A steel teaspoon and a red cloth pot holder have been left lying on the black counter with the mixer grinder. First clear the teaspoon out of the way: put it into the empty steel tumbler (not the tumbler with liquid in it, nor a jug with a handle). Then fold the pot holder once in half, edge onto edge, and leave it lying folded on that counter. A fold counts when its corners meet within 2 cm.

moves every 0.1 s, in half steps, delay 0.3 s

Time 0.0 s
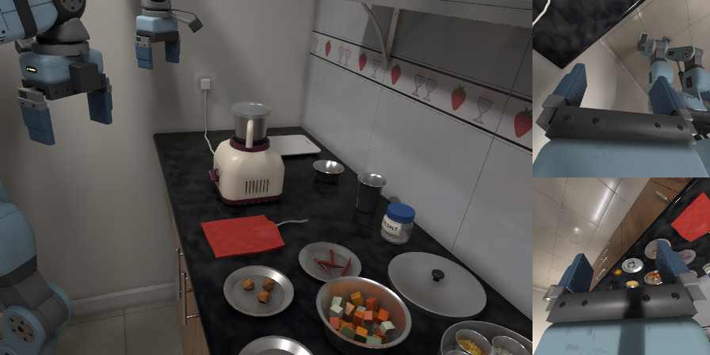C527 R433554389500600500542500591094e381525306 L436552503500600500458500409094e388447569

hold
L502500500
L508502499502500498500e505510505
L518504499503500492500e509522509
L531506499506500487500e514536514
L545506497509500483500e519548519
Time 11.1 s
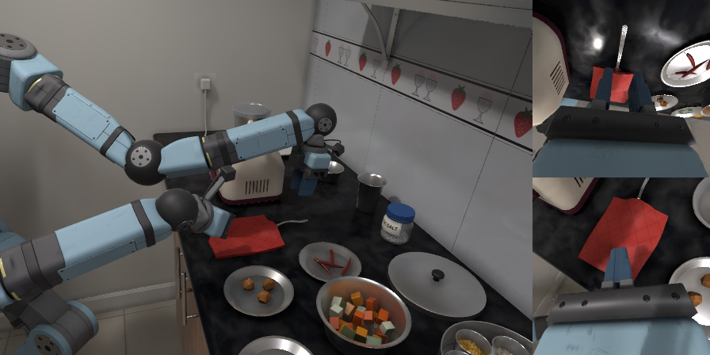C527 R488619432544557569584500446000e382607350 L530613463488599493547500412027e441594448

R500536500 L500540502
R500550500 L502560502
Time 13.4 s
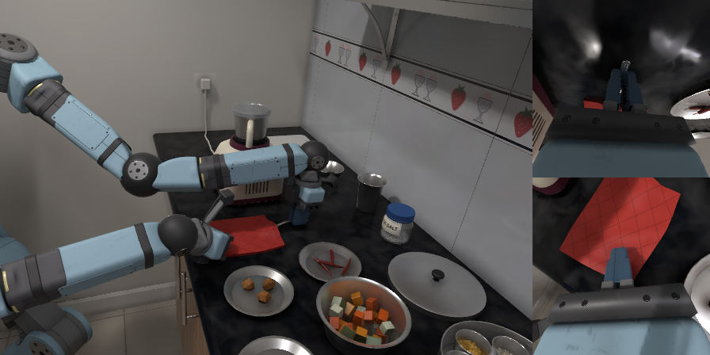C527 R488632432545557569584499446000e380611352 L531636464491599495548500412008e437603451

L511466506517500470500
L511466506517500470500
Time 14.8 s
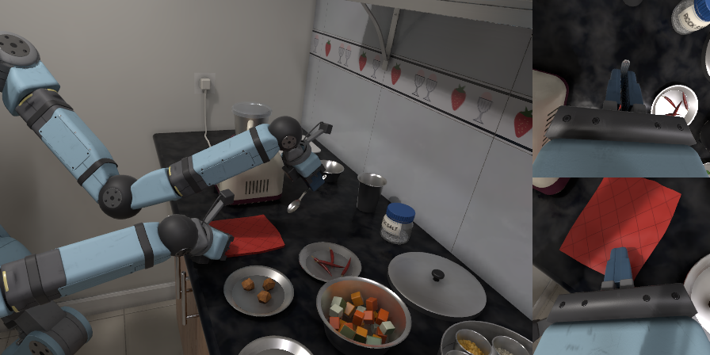C527 R488632432545557569584499446000e380611352 L540610469552581528548500412008e426615445

hold
L502504500
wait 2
L502502500
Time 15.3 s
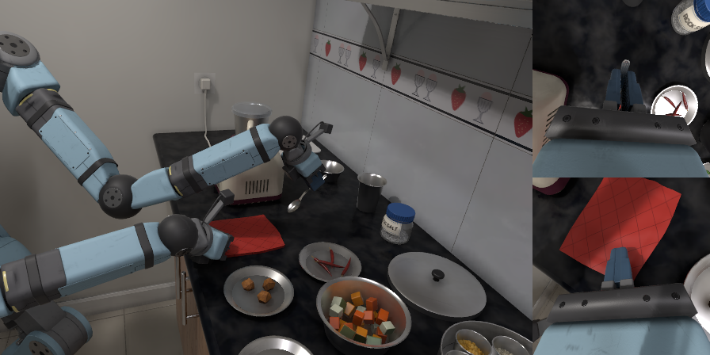C527 R488632432545557569584499446000e380611352 L540611469552581528548500412008e426615445

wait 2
R495488493 L515484508507498493500
R489466482 L530466515512494486500e513488506
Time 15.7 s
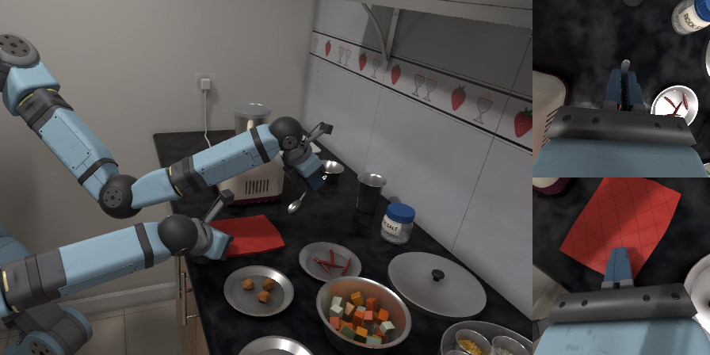C527 R488632432545557569584499446000e380611352 L541611469552581528548500412008e426615445

R477450466 L543450521517492478500
R461448452 L555436527525490471500
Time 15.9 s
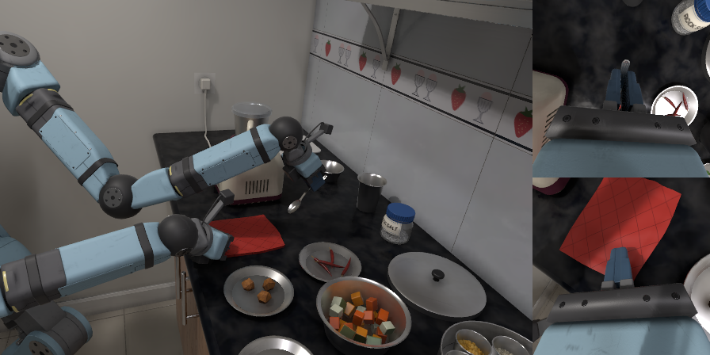C527 R488632432545557569584500446000e380611352 L541610469552580529548500412008e426615445

R447460439 L564432532527490468500
R438472432e460530421 L568436531528490466500
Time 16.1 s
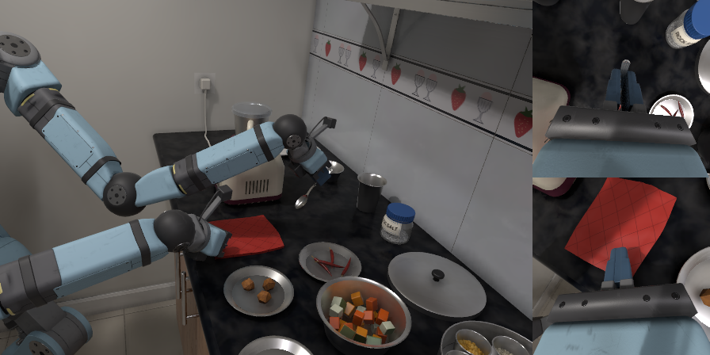C527 R485626428545557569584499446000e379612345 L547604472558573537551502414008e429613447

R437476426e453530422 L574442532528490464500
R435476425 L578448534528490466500
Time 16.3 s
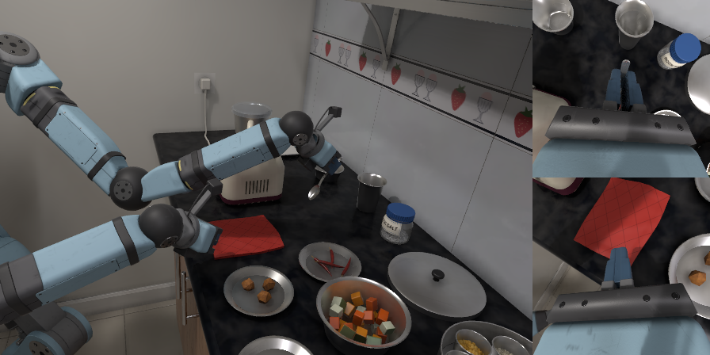C527 R479621421545557569584499446000e376614336 L554596476564561546555505417008e433610451

R435478425 L578464532525490467500
R434480427 L575478528523492471500
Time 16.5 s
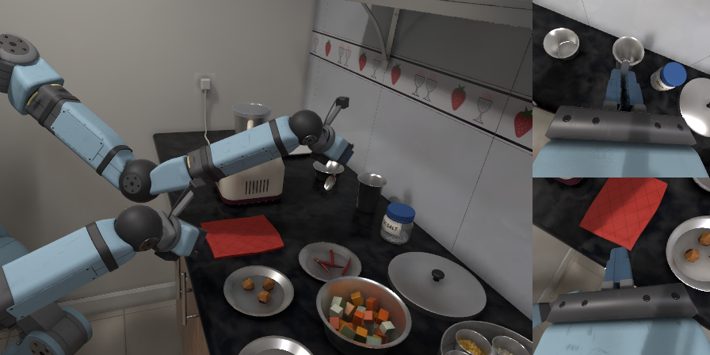C527 R472618413545557569584499446000e371617328 L562590479569546555560506420008e437607456

R438480430 L557492521517496480500
R441480434 L538500514510498487500
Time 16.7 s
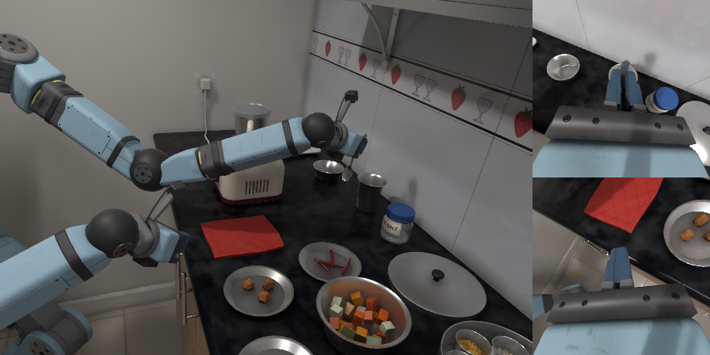C527 R465616405545557568584499445000e366619319 L571585483572532562564506423008e442601462

R453484448 L519502505
R469490465
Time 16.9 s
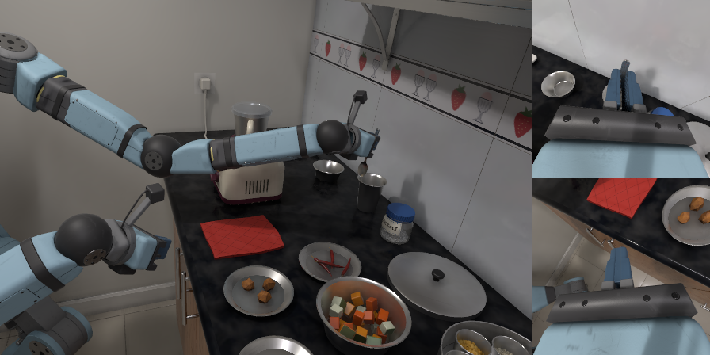C527 R458613397545557569584499446000e360620311 L578584485572522566566506425008e447594466

R486494484
R497498495 L500502500
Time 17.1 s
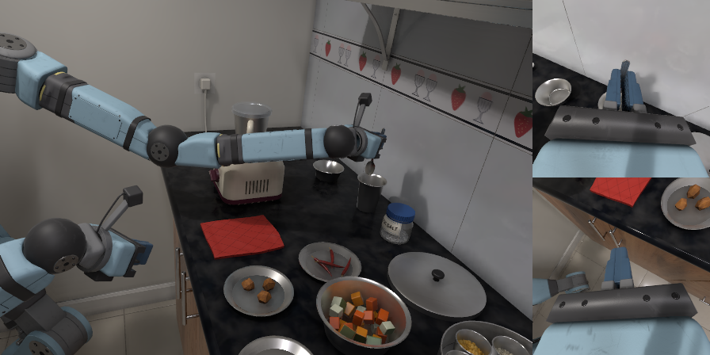C527 R452611391545557569584499446000e355621305 L580584486572518566567505426008e448590468

R500500500
hold
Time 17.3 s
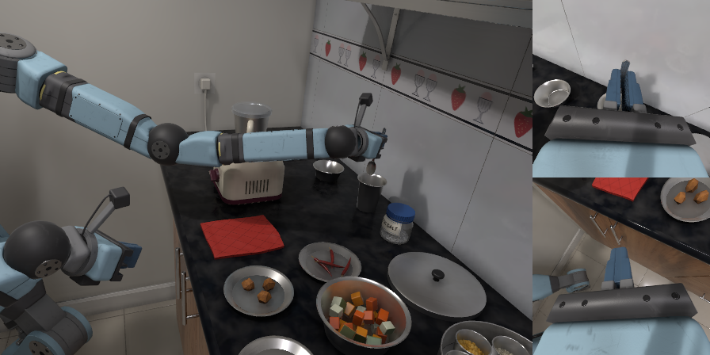C527 R451611389545557569584499446000e354621303 L580584486573518566567505426008e448591468

hold
hold
L500498500
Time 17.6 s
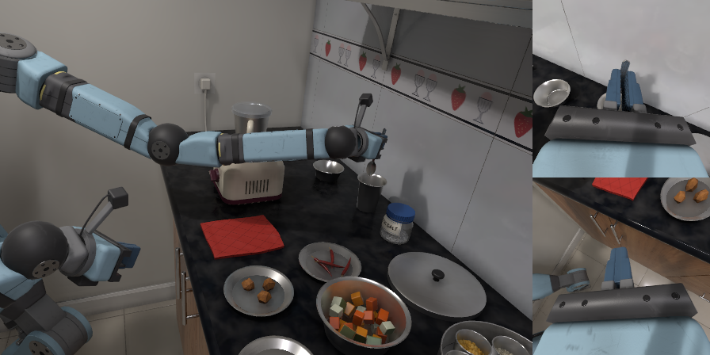C527 R450611389544557569584500446000e354621303 L580584486573518566566505426008e448591468

hold
L498498500
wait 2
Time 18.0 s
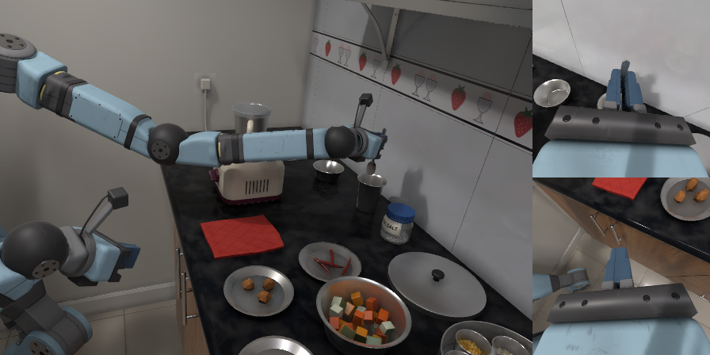C527 R451611389544557569584500446000e354621303 L580584486573518566567505426008e448590468

hold
L502520502498500500500
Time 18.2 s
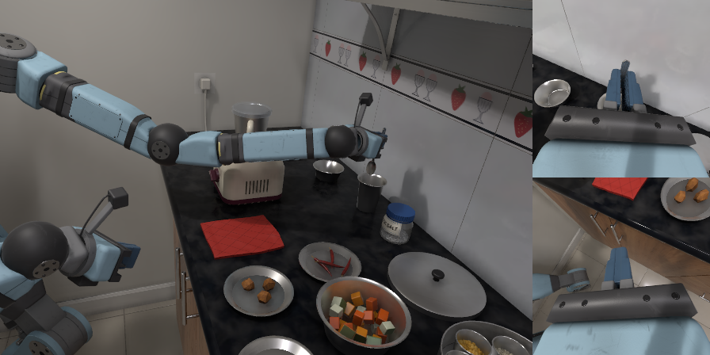C527 R451611389544557569584500446000e354621303 L580584486573518566567505426008e448591468

L501542504494498497500
L501560504
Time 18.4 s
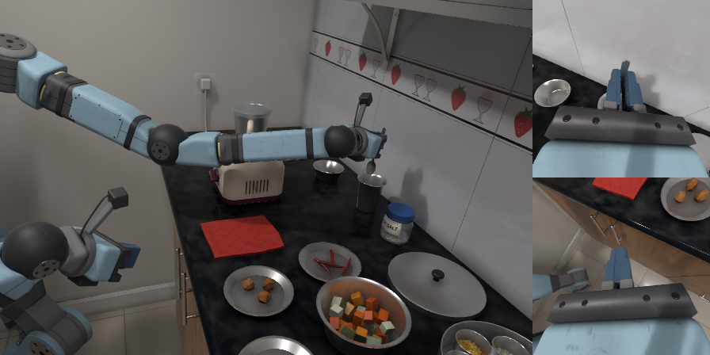C527 R451611389544557569584500446000e354621303 L580584486573518566567505426008e448591468

L500570502
L500568500
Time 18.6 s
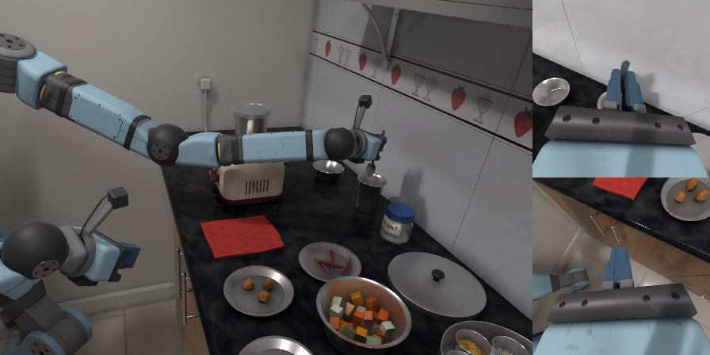C527 R450611389544557569584500446000e354621303 L580588486572519566567503426008e448592468

L500560500
L500546500
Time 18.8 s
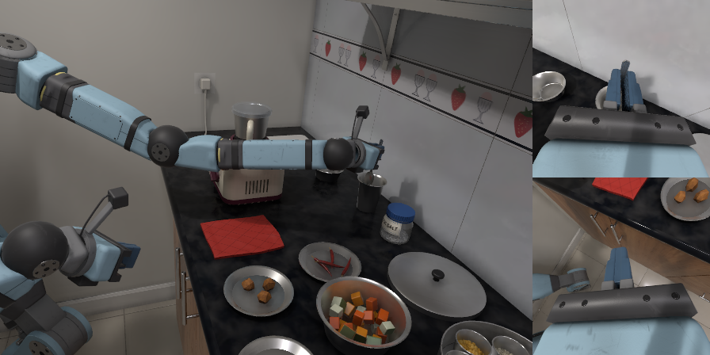C527 R451611389544557569584500446000e354621303 L580596486572519566567503426008e447593469

L500536500
L500520500
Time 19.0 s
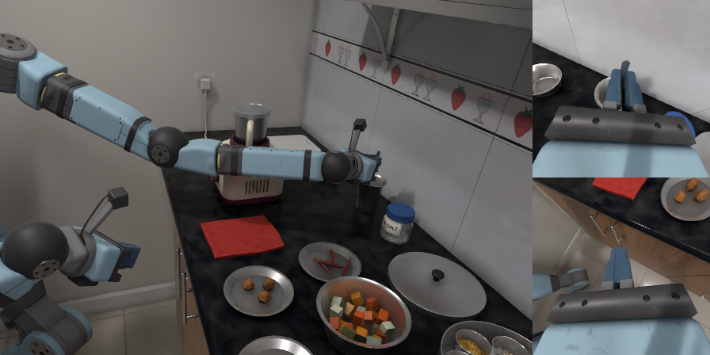C527 R451611389544557569584500446000e354621303 L580603486572519567567503426008e447593470

hold
hold
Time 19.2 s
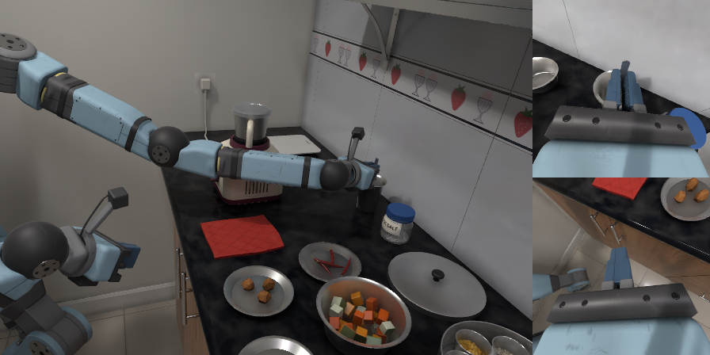C527 R451611389544557569584500446000e354621303 L580607486572519566567503426008e448593470

hold
hold
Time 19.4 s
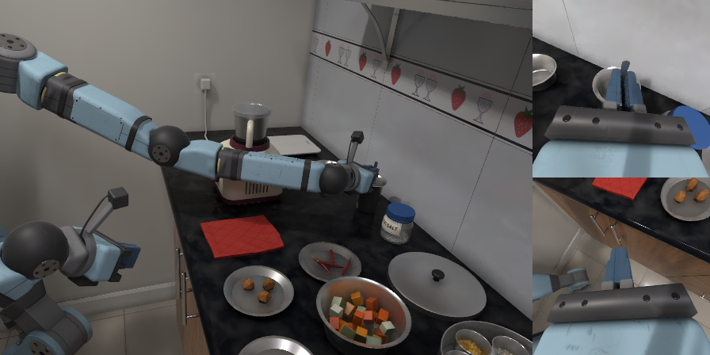C527 R451611389544557569584500446000e354621303 L580608487572519566567503426008e448593471

L500500500500500500510
L500500500500500500508
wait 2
L498496498
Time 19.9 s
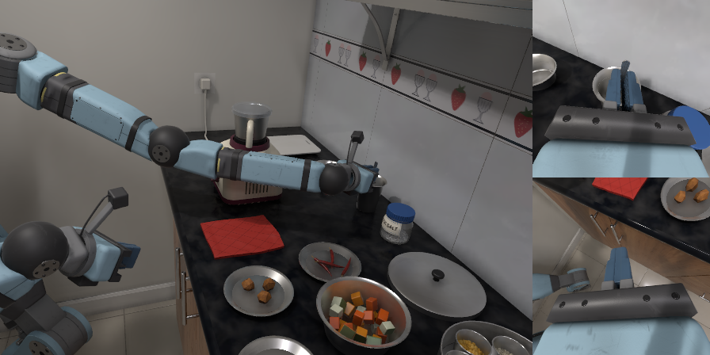C527 R451611389544557569584500446000e354621303 L580608486572519566567503426008e448593470

L493480493
L484462485498500502500
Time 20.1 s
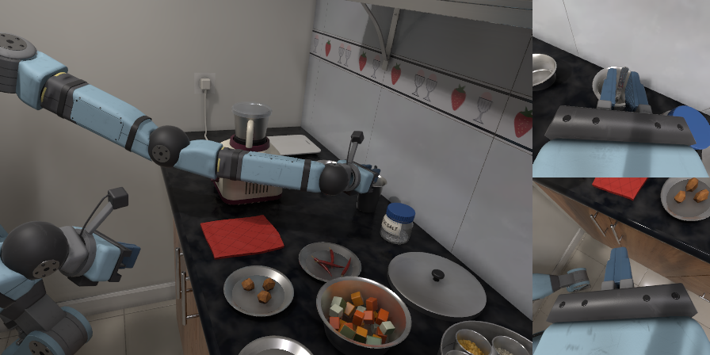C527 R451611389544557569584500446000e354621303 L580608486572519566567503426015e448593470

L465450474492498501500
L449450466484496502500
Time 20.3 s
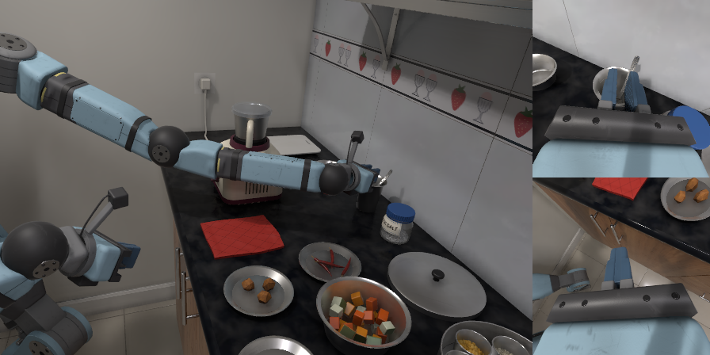C527 R451611389544557569584500446000e354621303 L580607486572519566567503426016e447595470

L435478462469490505500e462544442
L429512463456484507500e460534433
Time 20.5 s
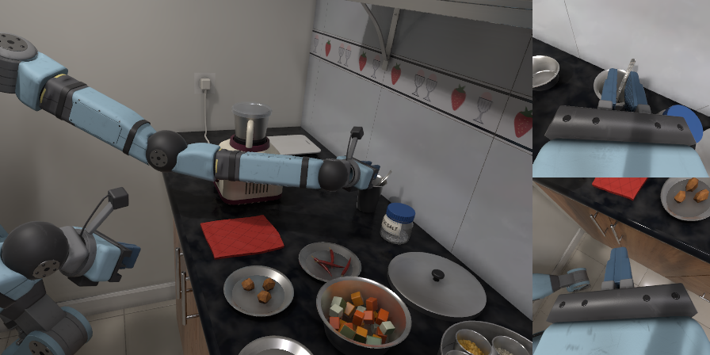C527 R451611389544557569584500446000e354621303 L577602484572521566567502426016e444600467

L427530464452482507500
L428530467450478509500
